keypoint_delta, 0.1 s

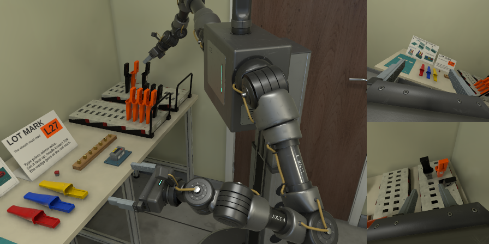R -235 597 1847, -69 66 30, 39 0 92, 53. L -172 536 653, -93 7 37, 35 -16 92, 110. Base. Camera 871, -2 49 87, 100 4 0

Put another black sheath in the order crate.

R507507550500501502500500502 L500500500 B500500500
